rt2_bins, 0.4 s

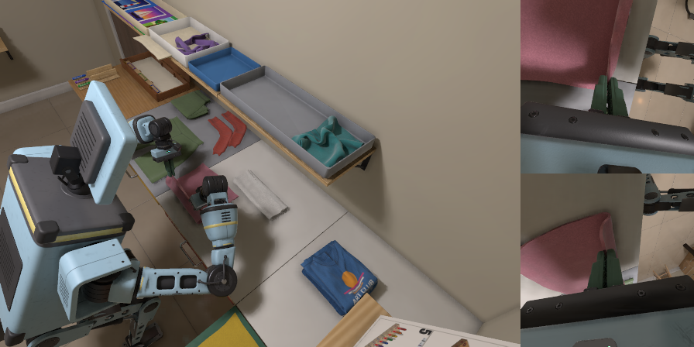R 469 -108 842, -19 41 -89, -98 0 20, 2. L 471 115 841, -18 -40 -90, -98 0 19, 4. Base. Camera 194 -767 1831, 44 49 -75, 77 -64 3

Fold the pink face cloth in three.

0 148 128 118 128 151 128 254 148 129 119 127 153 129 252 128 128 128
